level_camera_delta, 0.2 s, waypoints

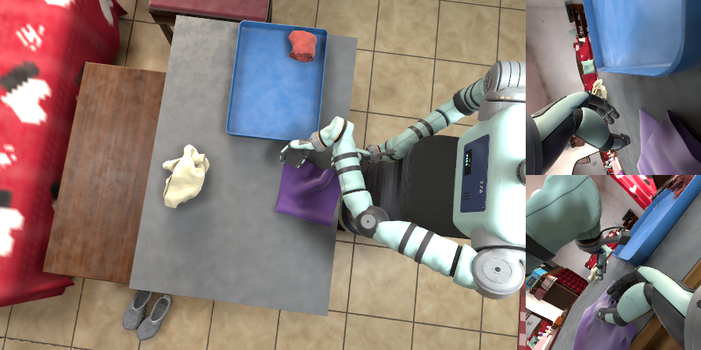R 254 1181 165, -67 -8 -74, -74 18 65, 26, tips 13 20 104, 18 58 105, 3 59 105. L 93 1174 181, -29 65 -70, 92 -1 -39, 30, tips 13 -18 105, 18 -61 105, 3 -61 105. Base. Camera 2034, 0 99 12, 100 0 0

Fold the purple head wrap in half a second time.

R520500520505501496501t500500500i500501500m500500501 L504496504500502500500t500500500i500500501m500501500 B500499500
